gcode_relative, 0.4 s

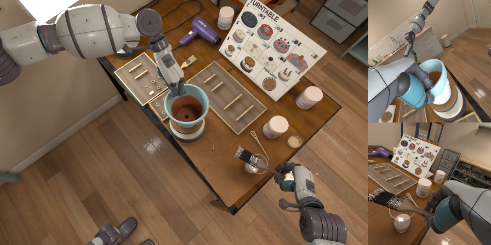R 821 -228 895, -1 29 -96, 97 24 6, 7, tips 22 47 151, 33 75 154, 8 74 153. L 742 273 996, -1 -14 -99, 8 99 -14, 0, tips 21 -47 152, 34 -66 154, 10 -66 153. Base. Camera 513 -40 1695, 22 26 -94, 73 -68 -1

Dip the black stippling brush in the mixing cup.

T1 G91 G1 X0.1 Y1.2 Z-2.9 A0.9 B-1.1 C0.0 S0.0
